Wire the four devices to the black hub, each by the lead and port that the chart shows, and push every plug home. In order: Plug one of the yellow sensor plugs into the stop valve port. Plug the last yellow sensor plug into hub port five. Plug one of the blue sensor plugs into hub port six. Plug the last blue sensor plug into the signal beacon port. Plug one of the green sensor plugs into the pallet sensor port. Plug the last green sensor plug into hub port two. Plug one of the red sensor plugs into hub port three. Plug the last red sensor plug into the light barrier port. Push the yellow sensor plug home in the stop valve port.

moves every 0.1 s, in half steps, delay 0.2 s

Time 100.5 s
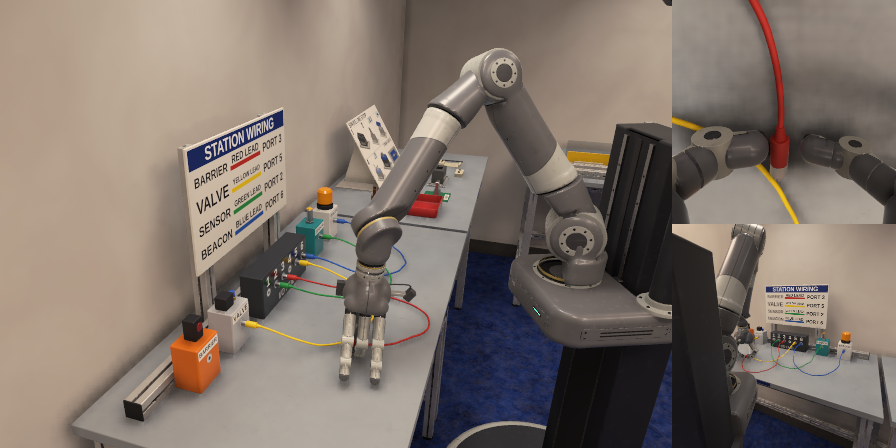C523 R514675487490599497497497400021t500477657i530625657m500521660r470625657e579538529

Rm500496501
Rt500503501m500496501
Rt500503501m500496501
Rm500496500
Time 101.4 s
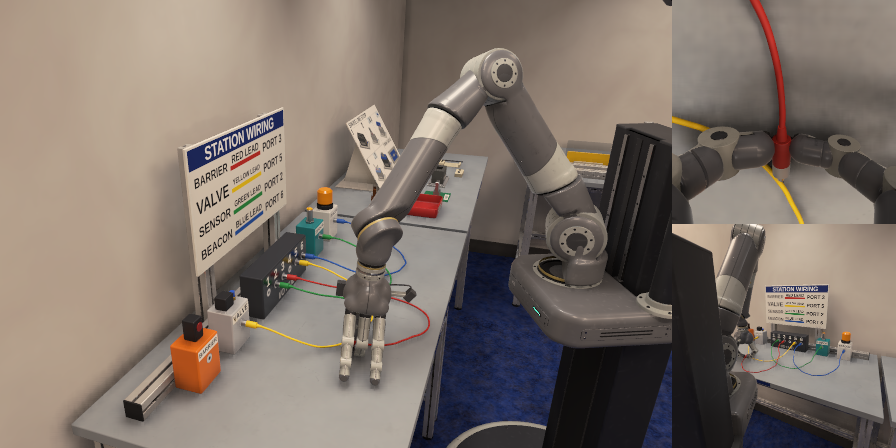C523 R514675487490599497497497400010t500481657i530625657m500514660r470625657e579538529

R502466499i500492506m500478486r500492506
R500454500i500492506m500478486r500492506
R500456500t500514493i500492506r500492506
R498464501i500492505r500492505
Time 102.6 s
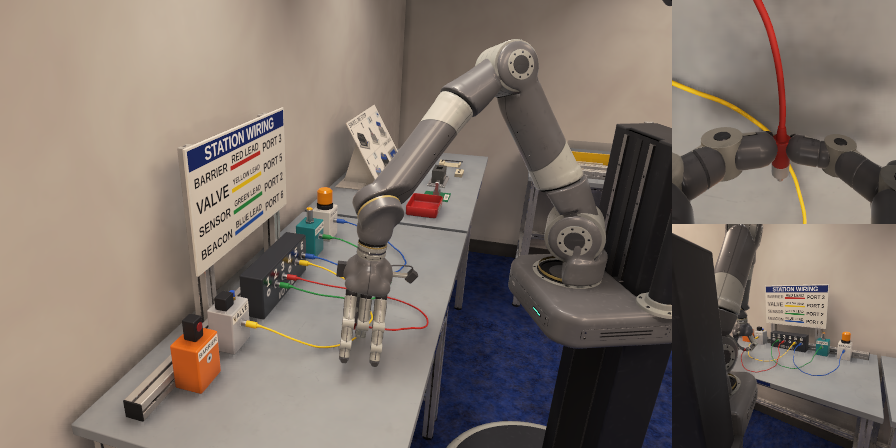C523 R513663487490599497498496400005t500483657i530597675m500512659r470598675e588532529

R425468445497512500500
R407488429497514497500r500499500
R406496425496516498500r500498501
R406498428496516501500e419558469
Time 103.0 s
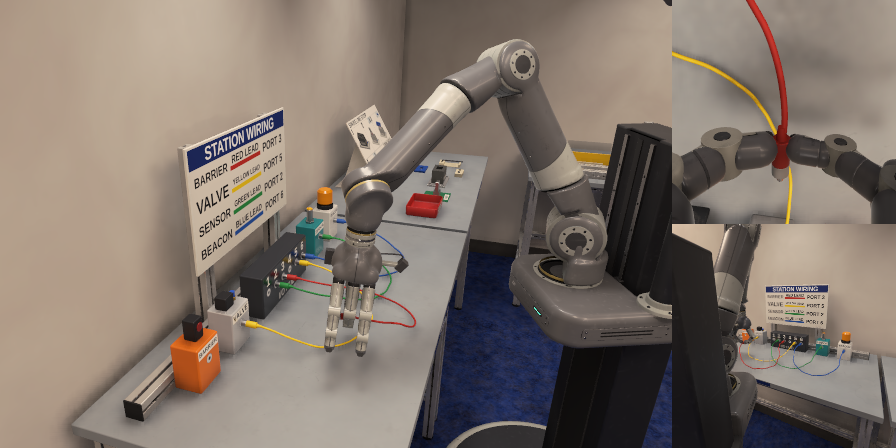C523 R502654478490599496491495401005t500483657i530595676m500512659r470598675e579537526

R403500427496516501500e424564462
R402502426496518501500e429568450
R404502426497516503500e435572445
R411506437495514504500e443574444
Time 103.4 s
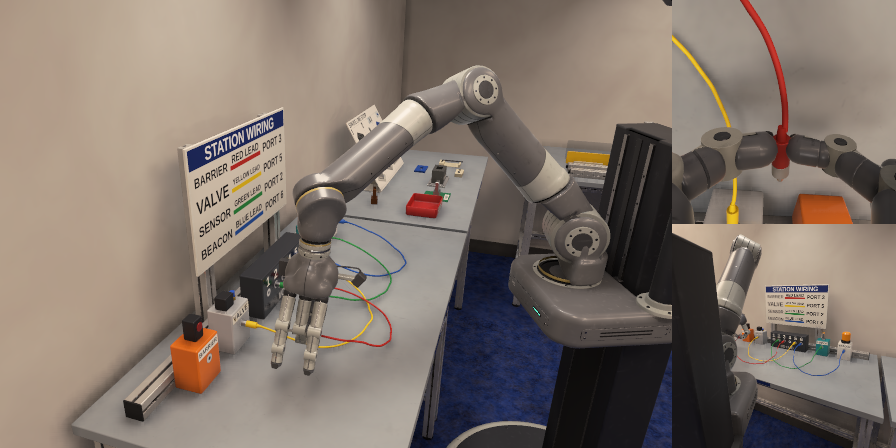C523 R481654462491599494478492403005t500483657i530595676m500512659r470596676e561552517

R418516451495512504500e449574449
R431528477
R445536499500502503500
R459528511
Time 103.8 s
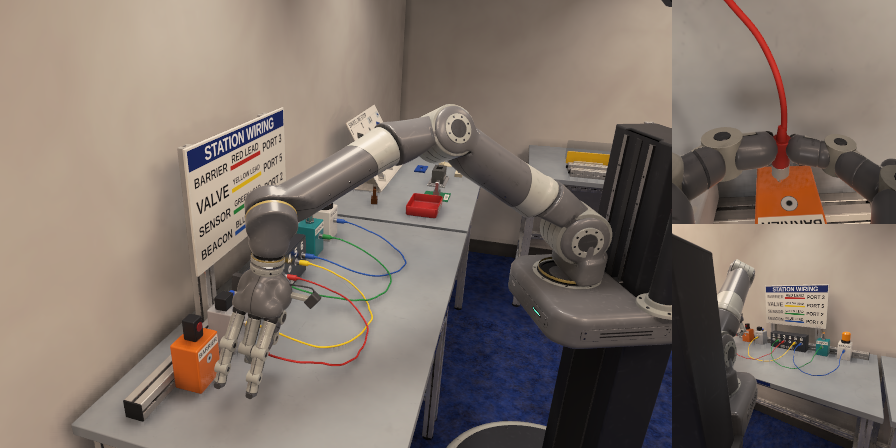C523 R462656449490599493469490406005t500483657i530595676m500512659r470596676e550569505

R471514509
R484504506
R494502502
hold
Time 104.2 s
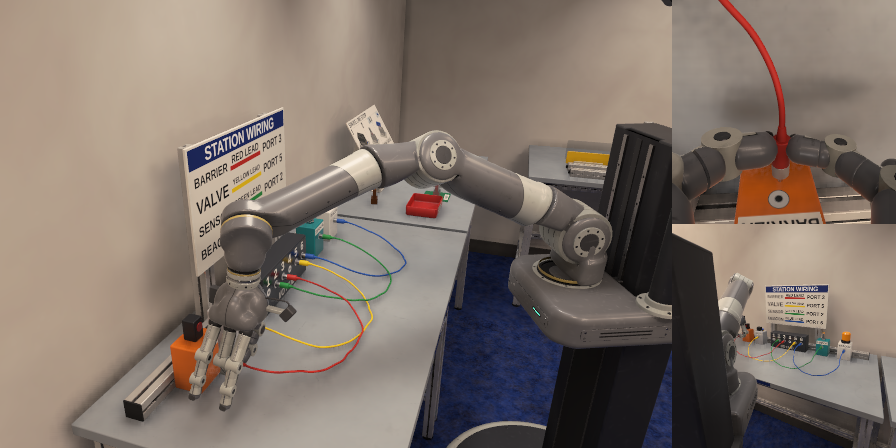C523 R454661451489599493468490406005t500483657i530595676m500512659r470596676e546576503

hold
hold
hold
R491500505499500498500
R484498508497500497500
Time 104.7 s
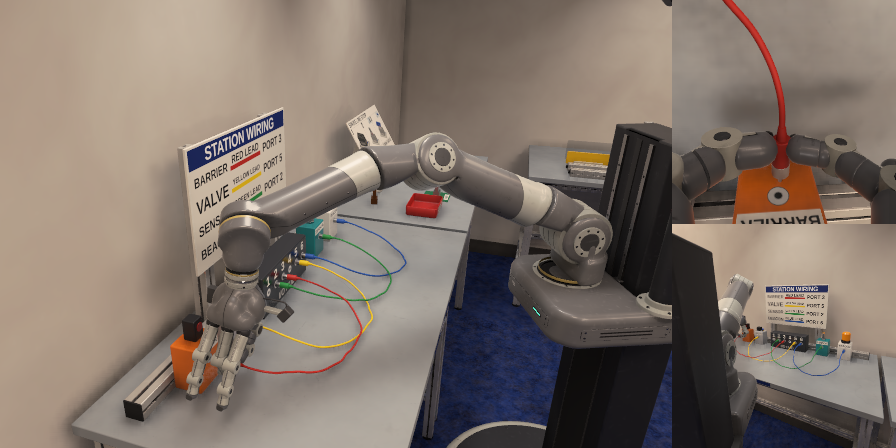C523 R453661451489599493468490406005t500483657i530595676m500512659r470596676e546576503

R481500508497500497500
R484500506
R487500503
R488500505
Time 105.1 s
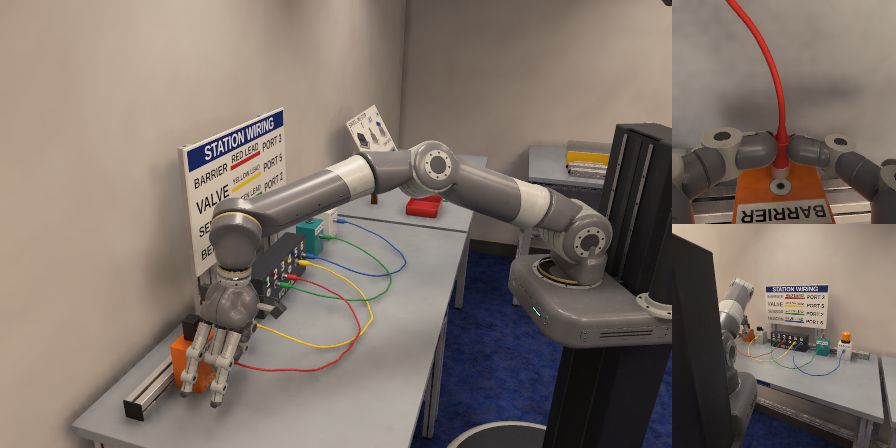C523 R450661453490599491468489406005t500483657i530595676m500512659r470596676e544581502

R487498506
R487498506
R484498506
R482498507
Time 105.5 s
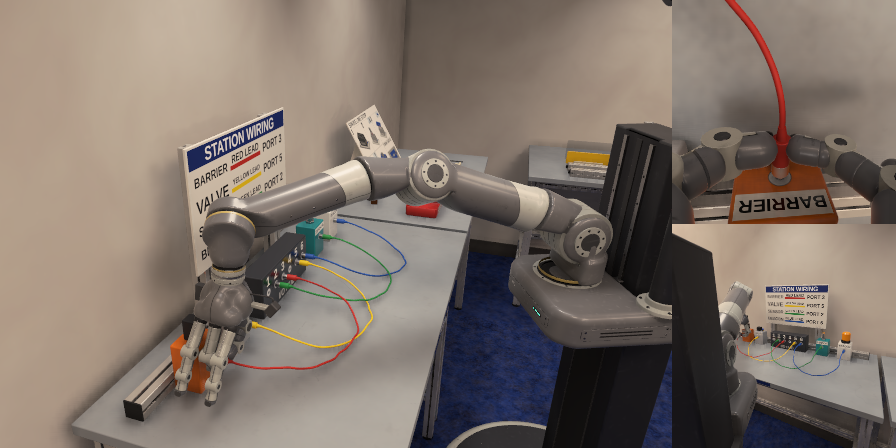C523 R448661453491599491468489406005t500483657i530595676m500512659r470596676e543583501

R485498507
R486500509
R486500512501500502500
hold
hold
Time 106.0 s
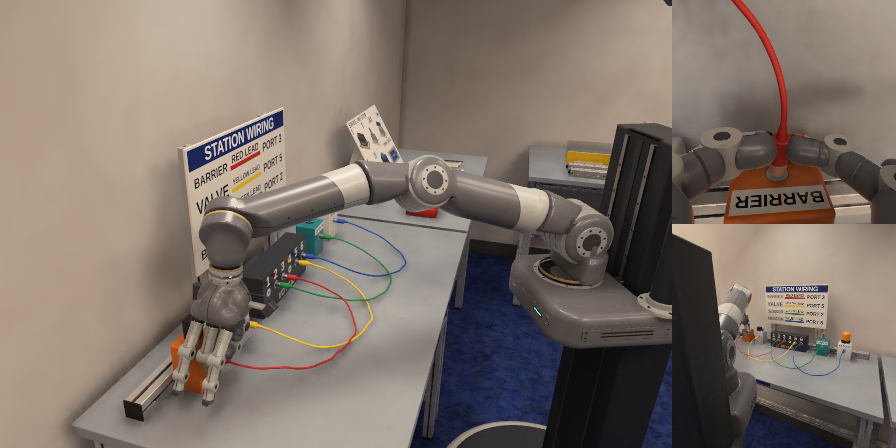C523 R447661453491599491468489406005t500483657i530595676m500511659r470596676e543586499

R498500507
R508500504
R517500499
R526500491
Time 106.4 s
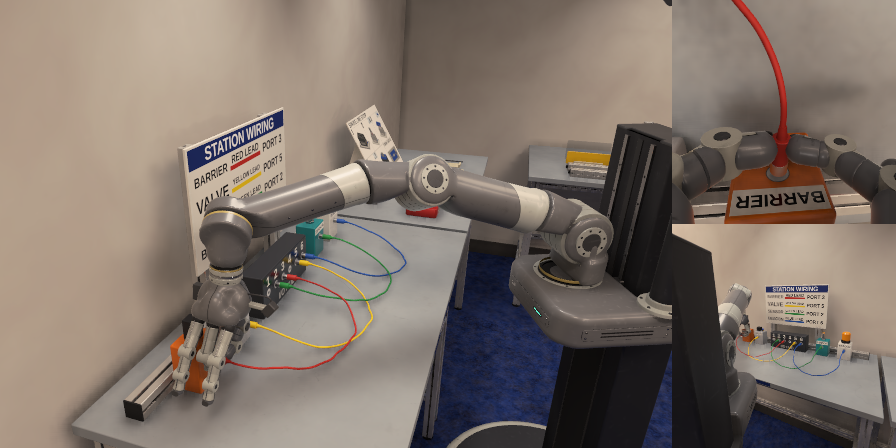C523 R447661453490599492468489406005t500483657i530595676m500512659r470596676e543583501

R529498488
R523498494
R516500494
R512500495
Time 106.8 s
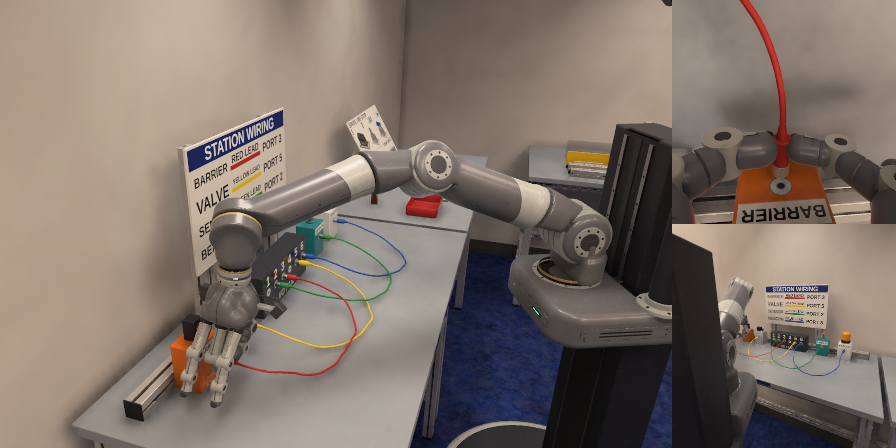C523 R451661452490599492468489406005t500483657i530595676m500512659r470596676e545578503

hold
hold
R500500503
hold
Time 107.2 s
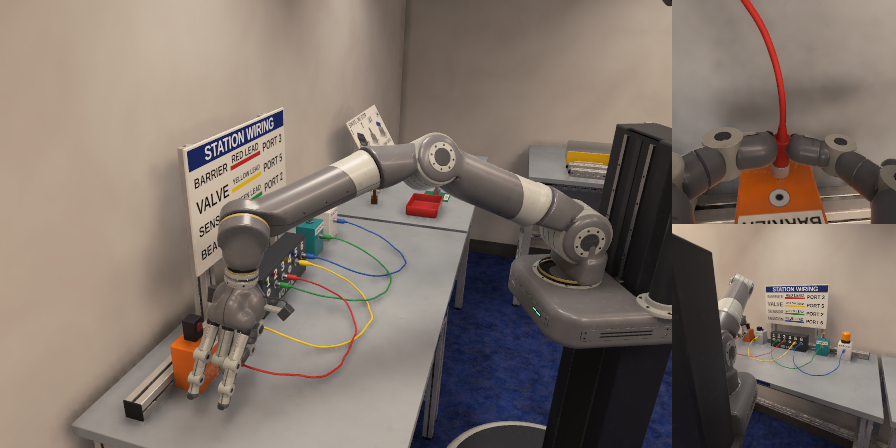C523 R454661451490599492468489406005t500483657i530595676m500512659r470596676e546576504

R498498501
R490500503
R482500507501498502500
R480500507
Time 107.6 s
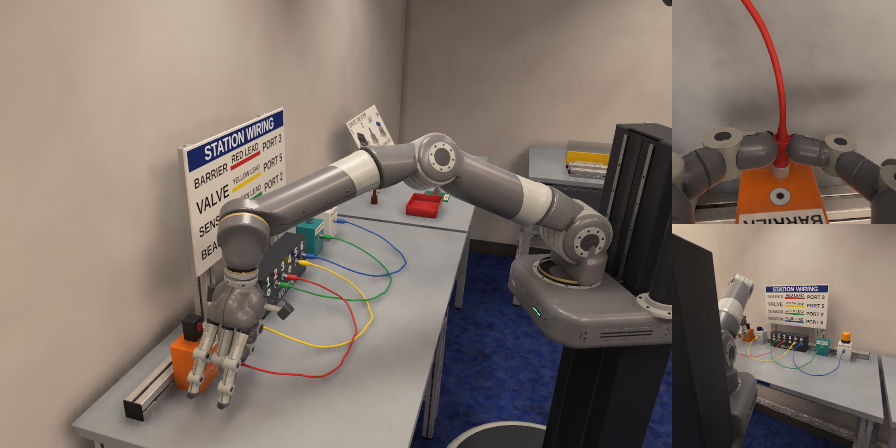C523 R453661452490599492468489406005t500483657i530595676m500512659r470596676e546577503

R483500504
R485500504
R487498506
R488500505
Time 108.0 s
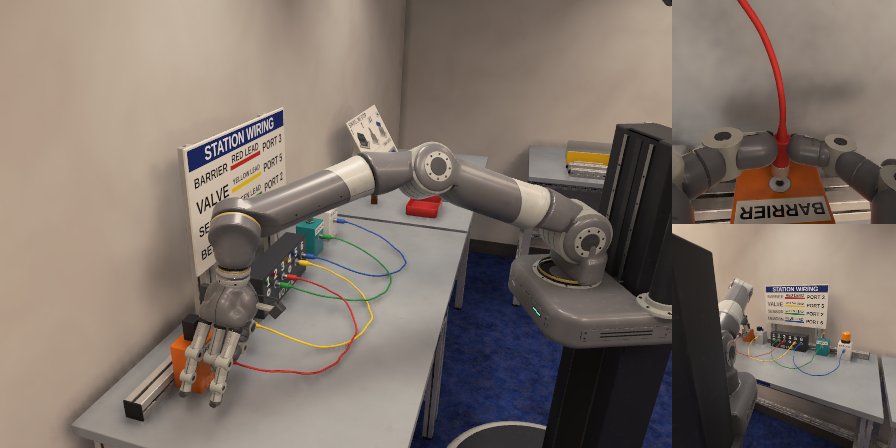C523 R449661453490599492469489406005t500483657i530595676m500512659r470596676e544581502

R488500505
R484498506
R482498507
R484498508
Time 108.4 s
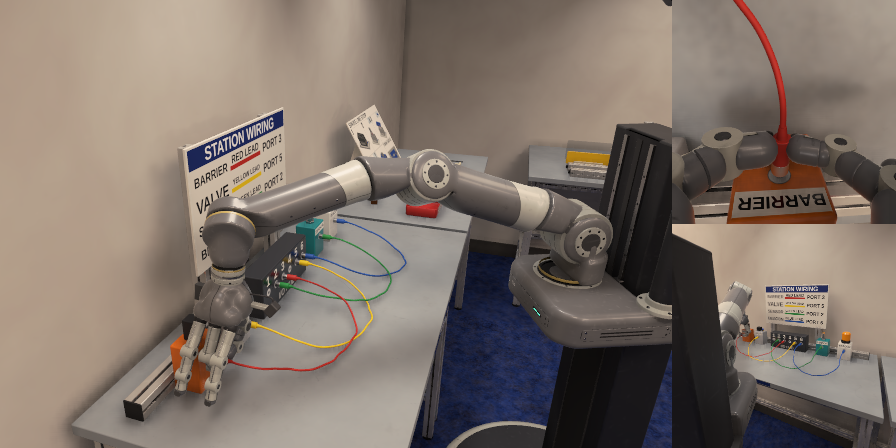C523 R447661453490599492469489406005t500483657i530595676m500512659r470596676e543583501

hold
R488498510
hold
hold
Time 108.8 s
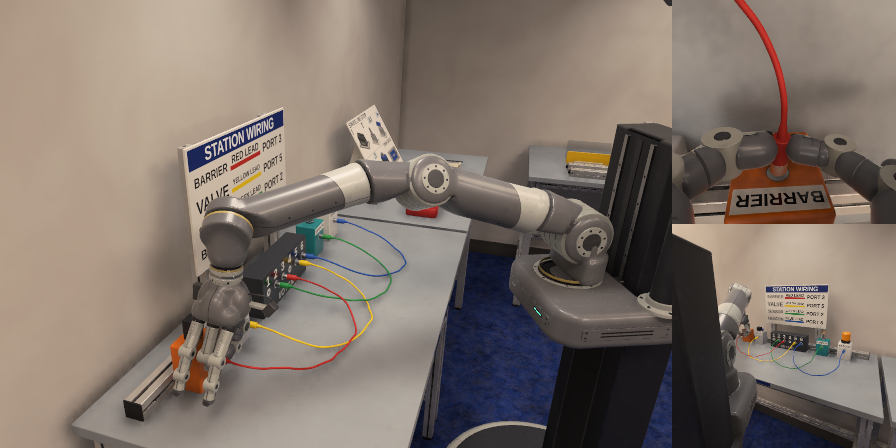C523 R447661453490599492469489406005t500483657i530595676m500511659r470596676e543585499

R498498507
R508498504
R517498499
R526498491500500500500
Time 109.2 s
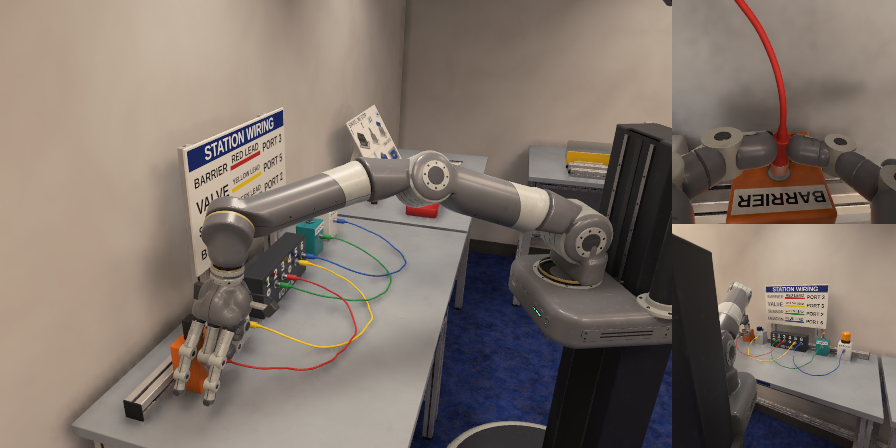C523 R447661454489599492469489406005t500483657i530595676m500512660r470596676e544582501

R532496489
R525496492
R516500494
R510500497
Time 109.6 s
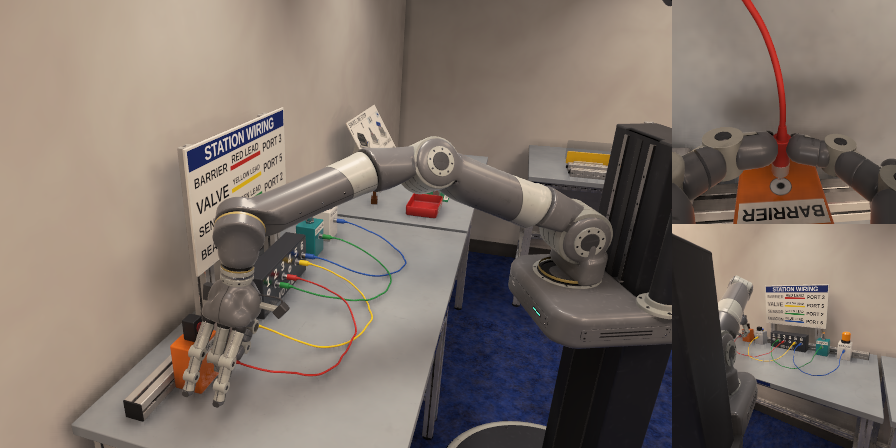C523 R452660452489599492469489406005t500483657i530595676m500512660r470596676e545577503

hold
R501500502
hold
hold
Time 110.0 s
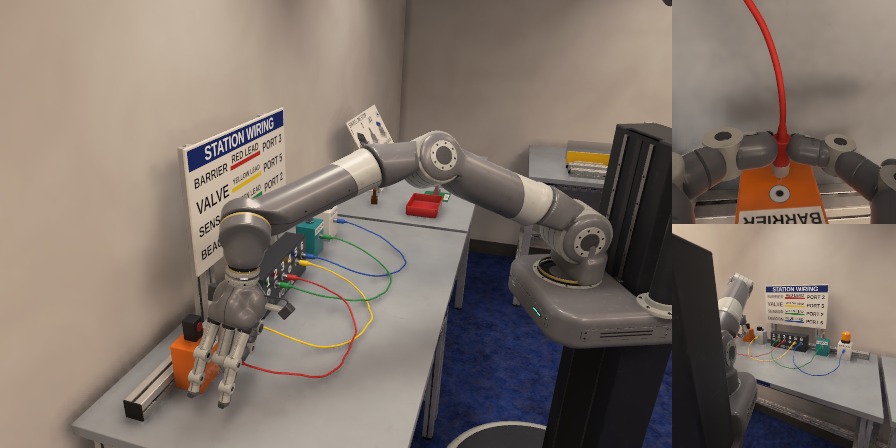C523 R454660451489599492469489406005t500483657i530595676m500512660r470596676e547575503

R491502502
R480502504501500502500
R478502505
R484500506
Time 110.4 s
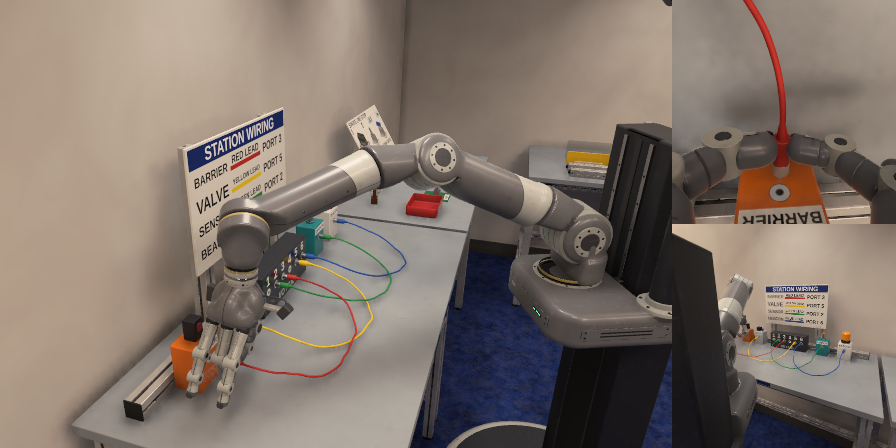C523 R452661452489599493469490406005t500483657i530595676m500512660r470596676e546577502

R487500506
R487498506
R485498504498500501500
R485498504
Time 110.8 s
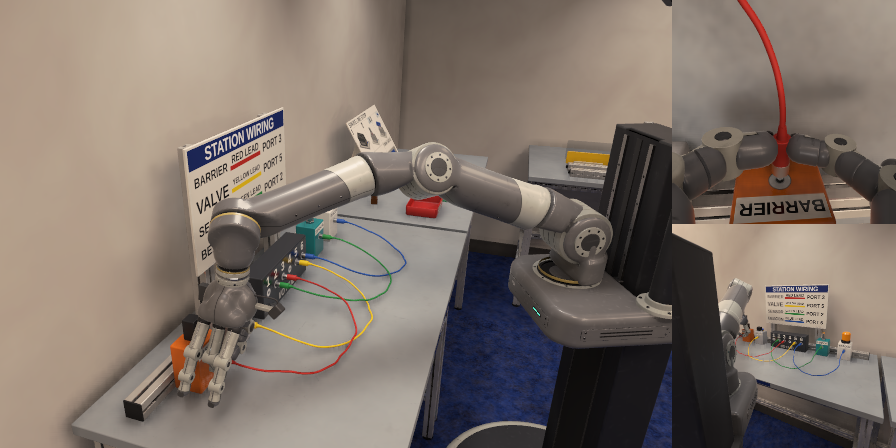C523 R449661453489599493469490406005t500483657i530595676m500512660r470596676e545580501

R484498506
R482498507
hold
hold
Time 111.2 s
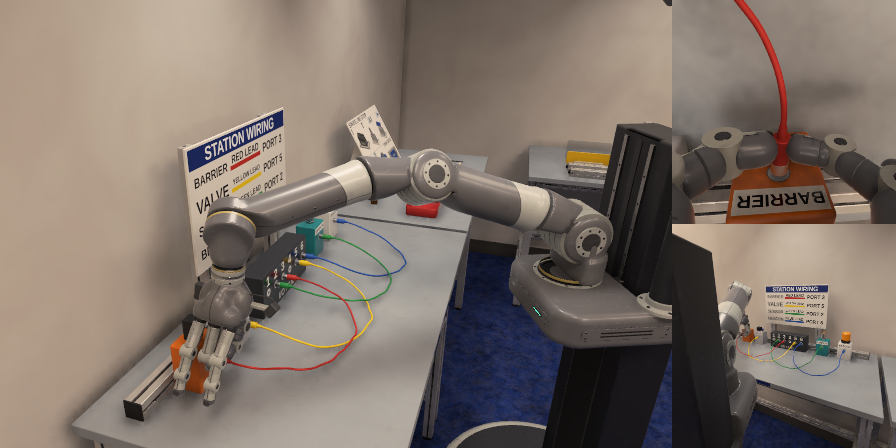C523 R447661453489599492469489406005t500483657i530595676m500511659r470596676e543584500

R486498509
R486498509501500502500
hold
hold
hold
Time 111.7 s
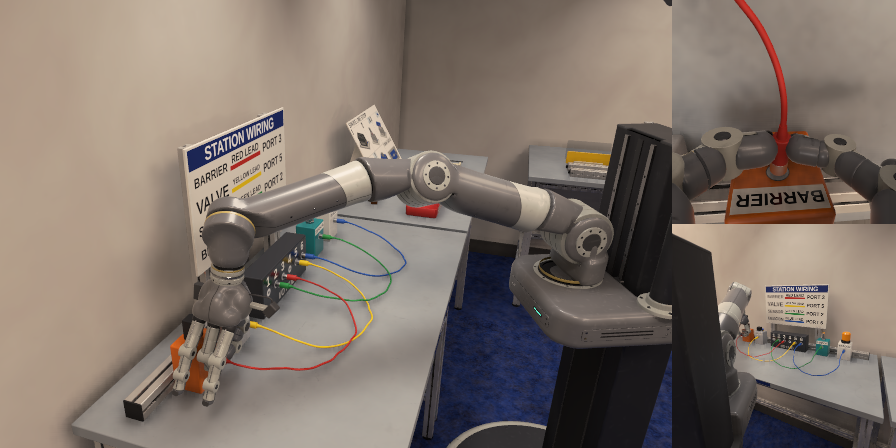C523 R447661453489599492468489406005t500483657i530595676m500511659r470596676e543584500

hold
R500498503
R505498503
R507496502
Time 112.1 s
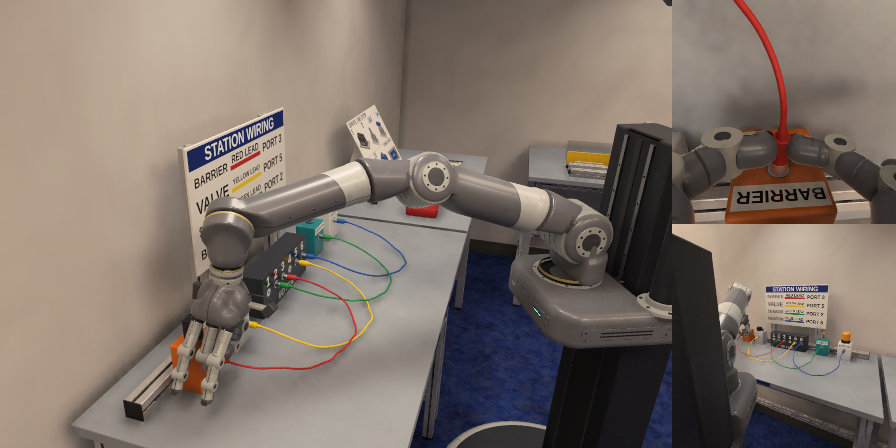C523 R446661453489599493468489406005t500483657i530595676m500511659r470596676e543583500

R504496502t500510494m500482489r500499500
Rt500503498m500493496
R501498502t500499500m500500499r500501500
R502498499t500497500m500502500r500501500
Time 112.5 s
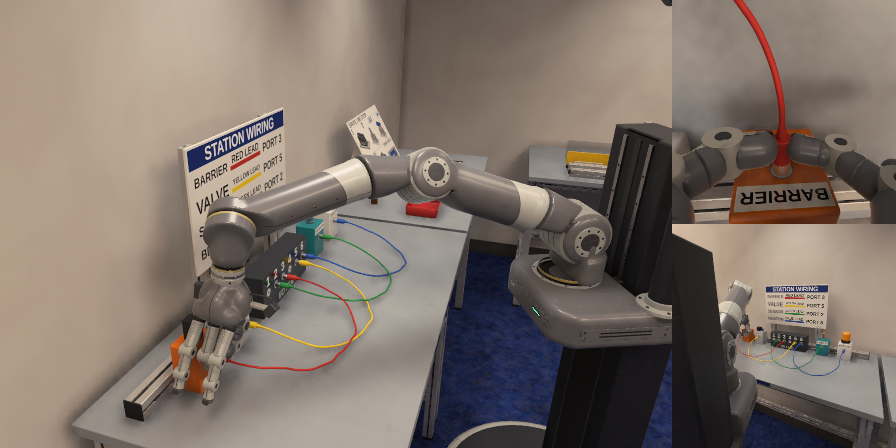C523 R446661454488599493469489406005t500483657i530595676m500512660r470595676e544582501

Rt500496500m500502500
Rt500496500m500503500
R501498502t500492500i500514493m500509499r500514492
Rt500495500i500520489r500521487
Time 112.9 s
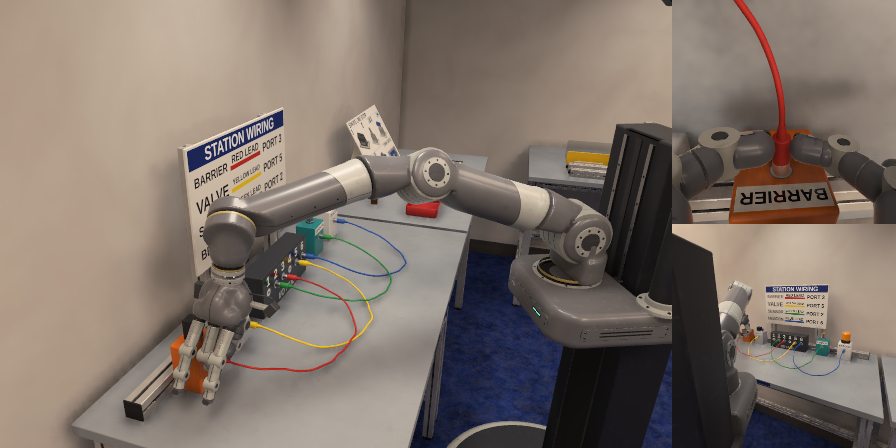C523 R447660454488599493469489406011t500480657i530595676m500514660r470596676e544582501

R498500501i500522486m500507500r500520487
Ri500515489r500515489
R502496499i500511491r500510492
R510472499r500507494
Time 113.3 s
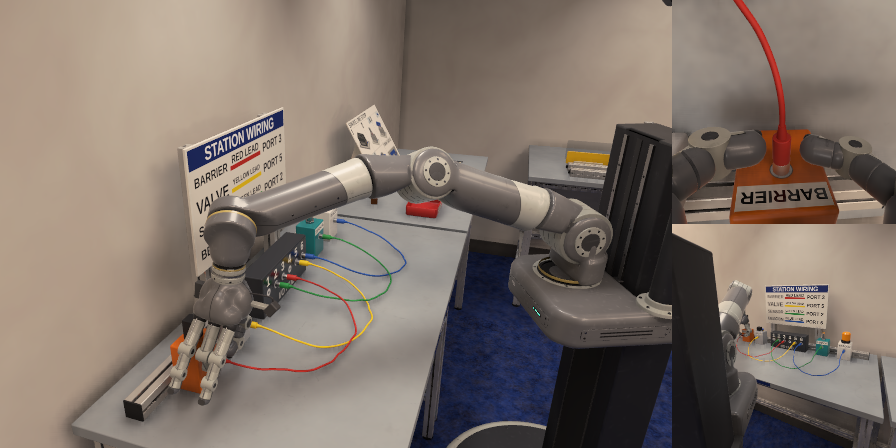C523 R447660454488599493469489406024t500475657i530615665m500523660r470615665e544582501

R521446500t500500501i500504496
R535426507494498502500i500502498r500502498e529428541
R544422518488496505500e541410568
R539448543482494510500r500501499e549412590
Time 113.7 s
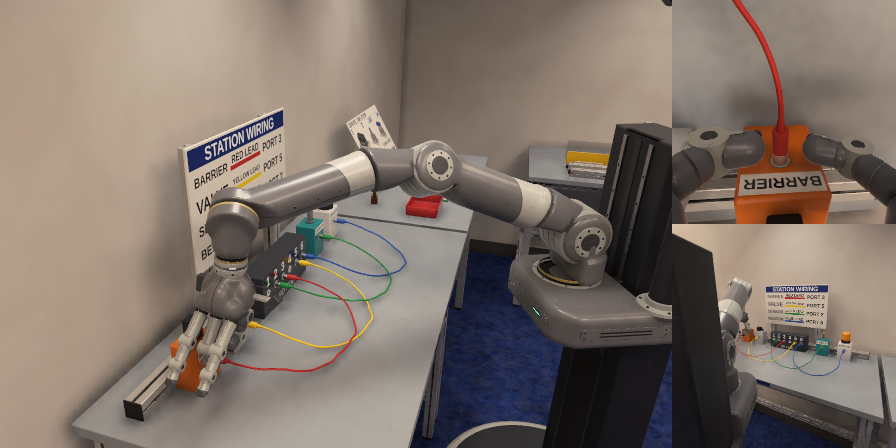C523 R450652453488599492469488406026t500474658i530623658m500523660r470623658e548572505

R532484560476494512500i500501500e550426597
R525504568472492510500e550440591
R525506573468492511500t500501499m500498499e550450588
R528506583465492514500t500504498i500496504m500494497r500497503e553462594
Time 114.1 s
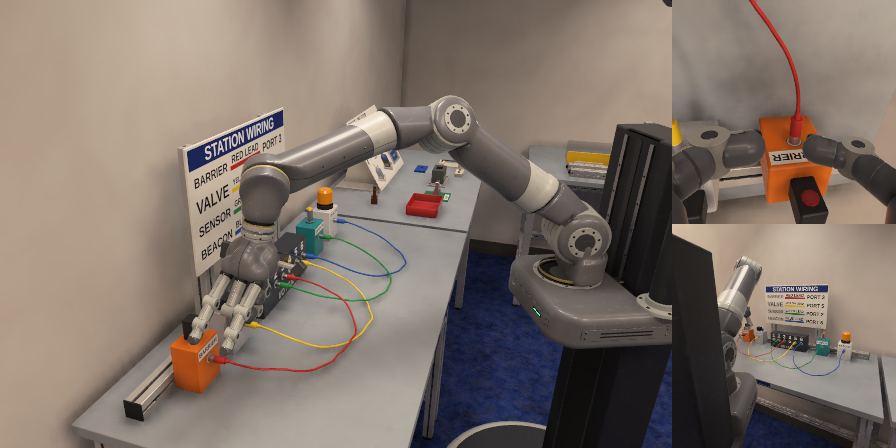C523 R458644463481595477475473407026t500475658i530625656m500524660r470624657e559555524

R529510591463492515500t500502499i500499501m500498499r500500501e548478601
R510530580469494513500t500504499i500497502m500494498r500496504e521510597
R490556563478496508500t500499501i500502498m500502502r500501499e490544584
R479568534487498503500t500499501i500502498e472554554
